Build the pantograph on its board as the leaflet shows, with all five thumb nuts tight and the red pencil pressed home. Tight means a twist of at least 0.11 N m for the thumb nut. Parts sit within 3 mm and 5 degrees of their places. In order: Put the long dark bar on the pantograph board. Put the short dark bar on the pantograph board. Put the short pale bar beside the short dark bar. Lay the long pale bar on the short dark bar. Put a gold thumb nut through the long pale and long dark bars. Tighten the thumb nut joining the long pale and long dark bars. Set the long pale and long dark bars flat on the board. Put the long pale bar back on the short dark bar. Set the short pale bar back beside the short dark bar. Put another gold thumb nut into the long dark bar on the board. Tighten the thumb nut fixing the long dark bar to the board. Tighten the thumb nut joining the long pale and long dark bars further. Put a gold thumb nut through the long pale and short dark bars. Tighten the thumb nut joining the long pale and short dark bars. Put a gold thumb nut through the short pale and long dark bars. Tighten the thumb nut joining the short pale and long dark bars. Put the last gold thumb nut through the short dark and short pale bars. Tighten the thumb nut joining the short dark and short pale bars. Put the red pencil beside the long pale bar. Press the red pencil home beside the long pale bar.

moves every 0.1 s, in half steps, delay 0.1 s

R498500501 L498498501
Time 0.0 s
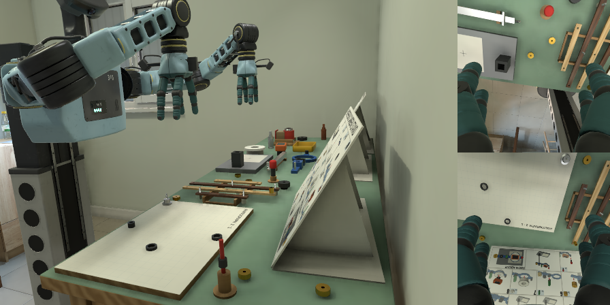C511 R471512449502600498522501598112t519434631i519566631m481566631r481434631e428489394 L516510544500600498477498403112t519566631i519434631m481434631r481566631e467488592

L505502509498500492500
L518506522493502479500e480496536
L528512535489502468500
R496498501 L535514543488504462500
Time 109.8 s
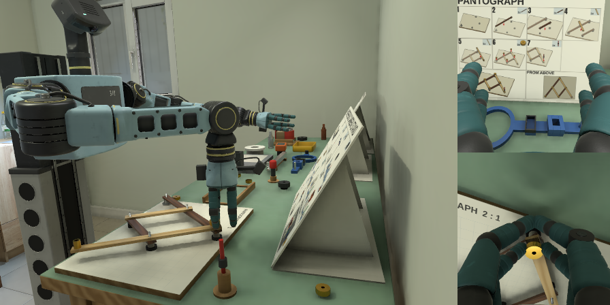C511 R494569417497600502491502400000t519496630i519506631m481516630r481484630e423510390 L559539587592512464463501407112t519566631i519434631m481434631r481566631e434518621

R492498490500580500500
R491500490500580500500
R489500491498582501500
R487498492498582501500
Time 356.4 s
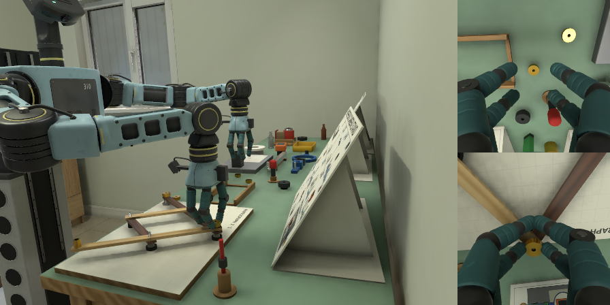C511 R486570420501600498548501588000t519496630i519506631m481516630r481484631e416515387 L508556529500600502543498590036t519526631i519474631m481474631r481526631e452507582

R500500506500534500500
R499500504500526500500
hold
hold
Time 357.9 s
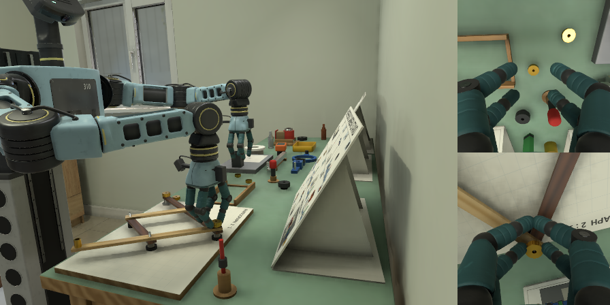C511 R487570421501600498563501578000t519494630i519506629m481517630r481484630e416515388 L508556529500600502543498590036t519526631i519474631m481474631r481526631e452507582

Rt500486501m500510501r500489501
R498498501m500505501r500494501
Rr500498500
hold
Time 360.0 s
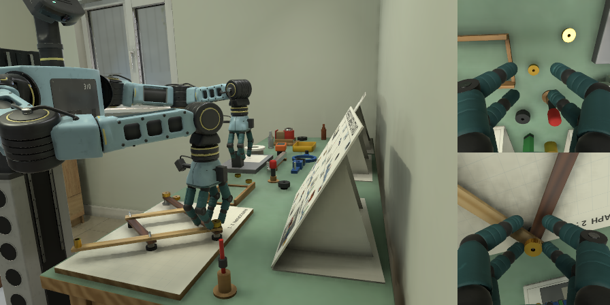C511 R487570421501600498563501578018t519482631i519516631m481517631r481481631e417515388 L508556529500600502543498590036t519526631i519474631m481474631r481526631e452507582

Rt500505500i500495500m500500499r500499500
Rt500505500i500495500
Rt500505500i500495500
Rt500505500i500495500
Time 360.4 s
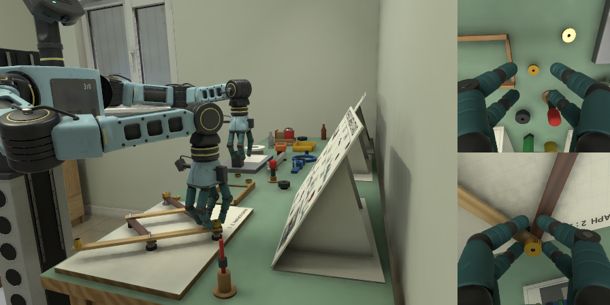C511 R487570421501600497563501578006t519488631i519510631m481517631r481480631e417515388 L508556529500600502543498590036t519526631i519474631m481474631r481526631e452507582

Rt500505500i500495500
Rt500505500
Rt500506497i500490495m500489496r500510497
Rt500512493i500481488m500479491r500521492
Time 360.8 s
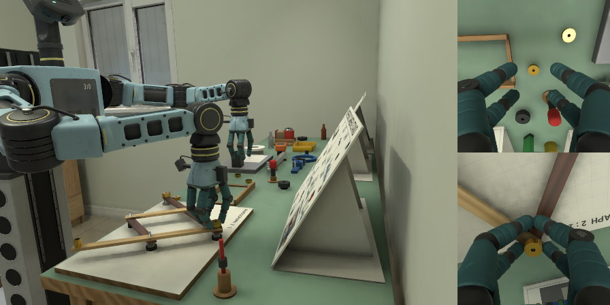C511 R487570421501600497563501578000t519493632i519507632m481518631r481480631e417515388 L508556529500600502543498590036t519526631i519474631m481474631r481526631e452507582

Rt500516489i500473482m500472485r500528486
Rt500516490i500475483m500473486r500527487
Rt500515491
hold
Ri500476484
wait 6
R498498501500502500500
R500498500500514500500
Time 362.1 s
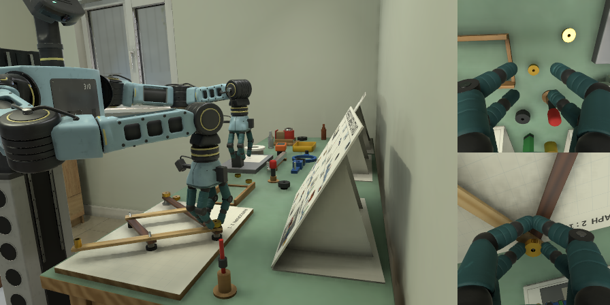C511 R487570421501600498563501578000t519494629i519504630m481515630r481483630e417515388 L508556529500600502543498590036t519526631i519474631m481474631r481526631e452507582

R501498502500524500500
R501498502499522498500
hold
hold
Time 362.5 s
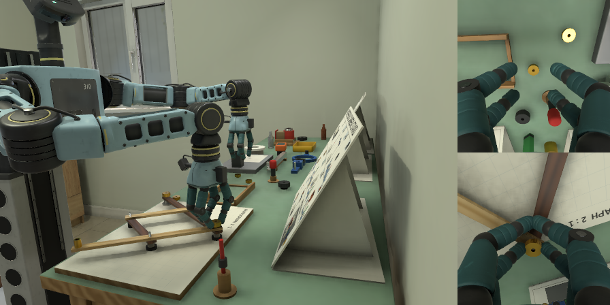C511 R488570421500600497570502571000t519494629i519504630m481515630r481483630e417515389 L508556529500600502543498590036t519526631i519474631m481474631r481526631e452507582

R497498499500502500500
hold
hold
hold
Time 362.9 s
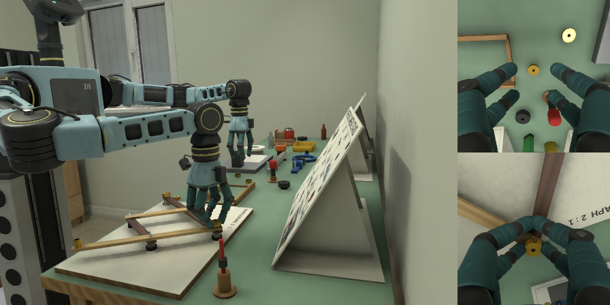C511 R488570421501600497572501570000t519494629i519504630m481515630r481483630e417515388 L508556529500600502543498590036t519526631i519474631m481474631r481526631e452507582

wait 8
R501500502500514500500
R501500502500526500500
R501500502500524500500
hold
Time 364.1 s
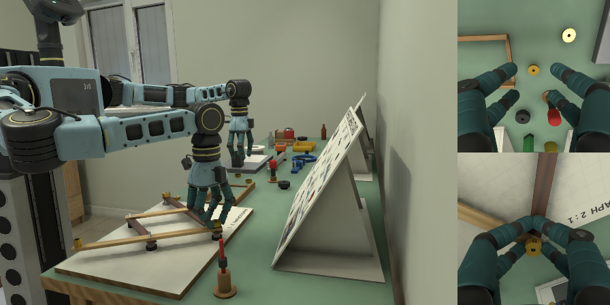C511 R488570421500600497577502564000t519494629i519504630m481515630r481483630e417516389 L508556529500600502543498590036t519526631i519474631m481474631r481526631e452507582

hold
R498498501
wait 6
R498498501500502500500
hold
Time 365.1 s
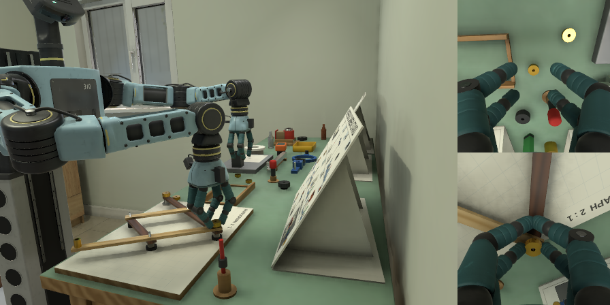C511 R488570421500600497579502561000t519494629i519504630m481515630r481483630e417516389 L508556529500600503543498590036t519526631i519474631m481474631r481526631e452507582

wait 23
Rt500513492i500478485m500475487r500524488
Rt500503497i500491494m500486494r500514494
Rt500488501i500511500m500502499r500499499
Rt500481502i500522502m500510501r500491501
Rt500483502m500511501r500490501
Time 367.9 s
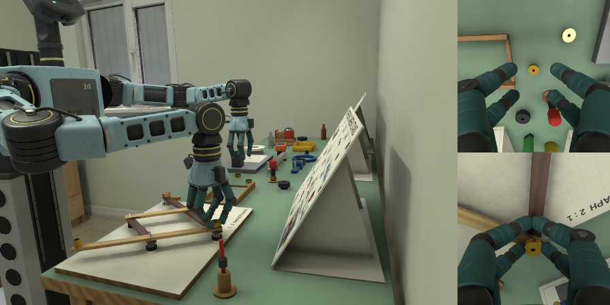C511 R488570421500600497579502561000t519491629i519505629m481516630r481482630e417516389 L508556529500600502543498590036t519526631i519474631m481474631r481526631e452507582

Rm500509501
Ri500506500m500504500r500497500
Rm500501500
hold
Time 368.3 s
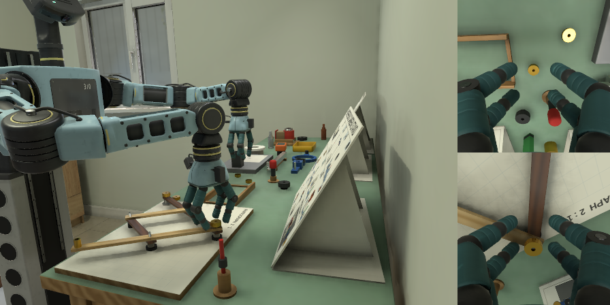C511 R488570421500600497580502561035t519474631i519525631m481526631r481474631e417516389 L508556529500600502543498590036t519526631i519474631m481474631r481526631e452507582

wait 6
R498484501t500498500i500502500m500502500r500498500
R496470501499498498500
R495468504499484498500
R494476506500470500500
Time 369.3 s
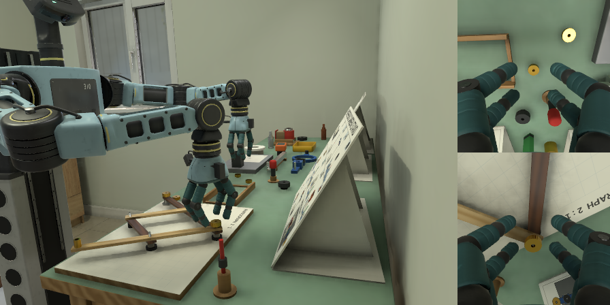C511 R488568421500600497579501561038t519473631i519527631m481527631r481473631e417515389 L508556529500600503543498590036t519526631i519474631m481474631r481526631e452507582

R495486510500458500500
R495490512500454500500
R494492513500452500500
R492492513500452500500
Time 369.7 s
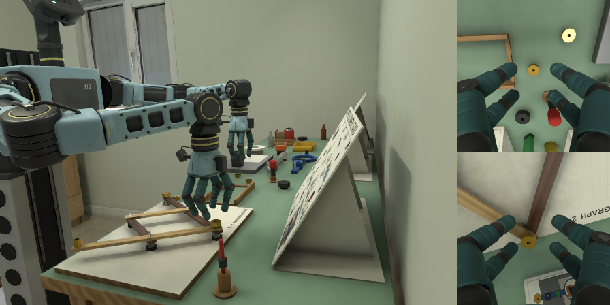C511 R488564423502600497563501578039t519472631i519528631m481528631r481472631e418514389 L508556529500600503543498590036t519526631i519474631m481474631r481526631e452507582

R490494514501452502500
R490494516500452500500
R488494516500452500500
R489494518500452500500
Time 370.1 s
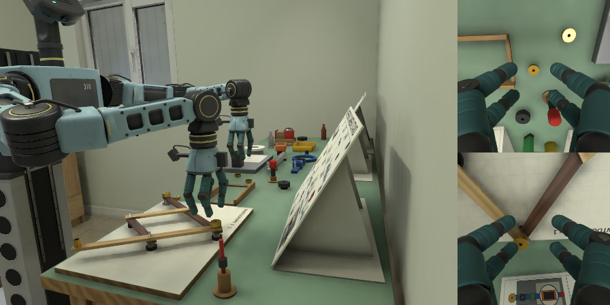C511 R486564426502600498538501592039t519472631i519528631m481528631r481472631e418513389 L508556529500600503543498590036t519526631i519474631m481474631r481526631e452507582

R489494518500452500500
R492494520500452500500
R492494520500452500500
R490494520500452500500
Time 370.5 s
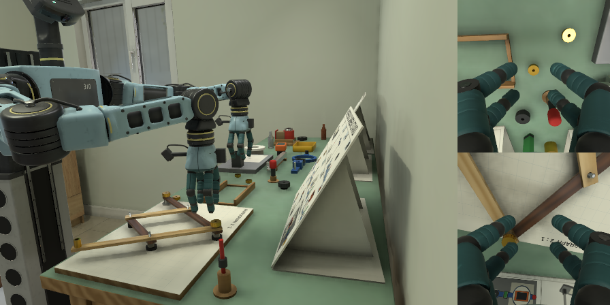C511 R485563429503600498511502599039t519472631i519528631m481528631r481472631e418512389 L508556529500600503543498590036t519526631i519474631m481474631r481526631e452507582

R490494520500452500500
R490494520500452500500
R490496522501452502500
R488496523501452502500
